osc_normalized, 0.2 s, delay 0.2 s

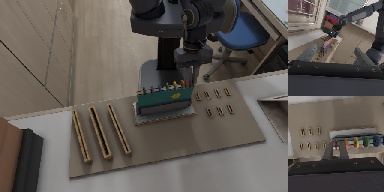R 517 18 182, 32 6 -95, 20 -98 0, 18. L 294 341 338, 48 -88 -7, -83 -47 31, 110. Camera 887 -114 684, -52 -5 -85, -3 100 -4

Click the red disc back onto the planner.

[0.004, -0.006, 0.097, 0.000, 0.000, 0.000, 0.71, 0.000, 0.000, 0.000, 0.000, 0.000, 0.000, -1.00]
